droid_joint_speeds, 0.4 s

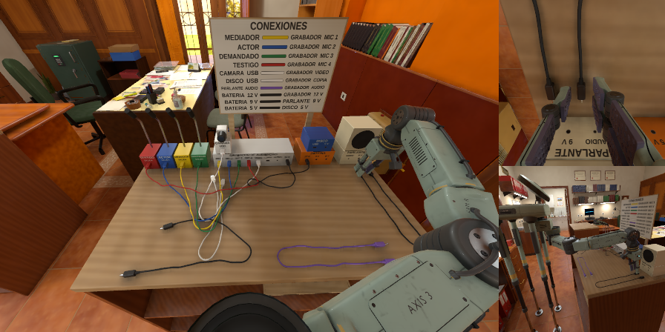R joints 74 94 -81 62 92 -87 -14, 752 -444 41, 23 1 -97, -4 100 0, 28. Torso joints 621. Base. Head 0 41. Camera 240 0 508, 75 0 -66, 0 -100 0

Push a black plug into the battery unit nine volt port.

[0.02, -0.06, -0.02, 0.04, -0.04, 0.04, 0.01, 0.77, 0.000, 0.000, 0.000, 0.000, 0.00, 0.00]
